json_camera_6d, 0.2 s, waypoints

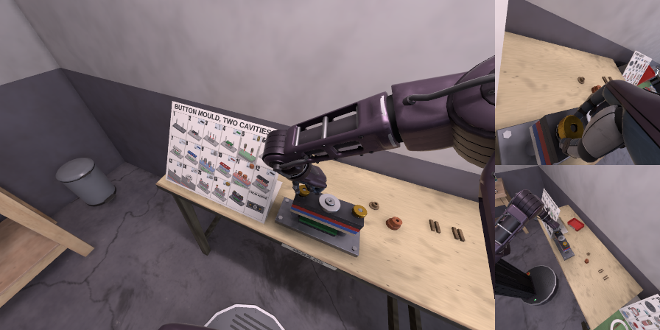R 157 68 501, 0 69 72, 98 -16 15, 15, tips 13 21 104, 13 59 105, 6 38 53, -9 36 47, -18 35 43. Base. Camera 562, 0 -69 -72
{"arm": {"position": [0.157, 0.068, 0.501], "rotation": [-0.217, -0.707, 0.673, 0.976, -0.160, 0.147], "gripper": 0.015, "thumb": [0.013, 0.021, 0.104], "index": [0.013, 0.059, 0.105], "middle": [0.006, 0.038, 0.053], "ring": [-0.009, 0.036, 0.047], "little": [-0.018, 0.035, 0.043]}, "base": [0.000, 0.000, 0.000]}

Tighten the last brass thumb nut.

{"arm": {"position": [0.156, 0.068, 0.502], "rotation": [-0.217, -0.706, 0.674, 0.976, -0.159, 0.148], "gripper": 0.001, "thumb": [0.012, 0.021, 0.104], "index": [0.013, 0.058, 0.105], "middle": [0.006, 0.037, 0.053], "ring": [-0.009, 0.036, 0.047], "little": [-0.018, 0.035, 0.043]}, "base": [0.000, 0.000, 0.000]}
